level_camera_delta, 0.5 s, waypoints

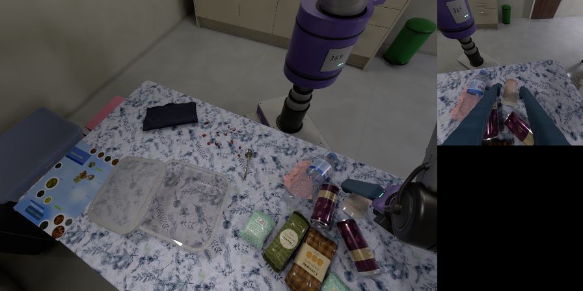R 425 641 197, 36 87 35, 69 0 -73, 76. Camera 720, -4 85 53, 100 5 0

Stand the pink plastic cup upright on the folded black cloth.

R513542513499500500500
